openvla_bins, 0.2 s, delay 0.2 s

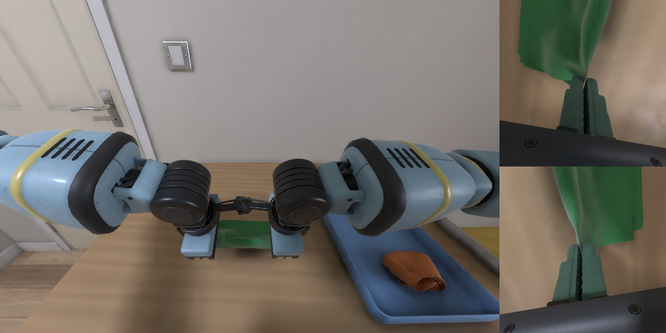R 59 175 392, -5 67 74, 0 -74 67, 2. L -82 176 392, 6 67 74, -1 74 -67, 2. Base. Head 0 32. Camera 1174, 0 -85 -53

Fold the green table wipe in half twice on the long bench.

128 126 127 128 128 128 2 128 126 128 128 128 128 1 128 128 128 128 128
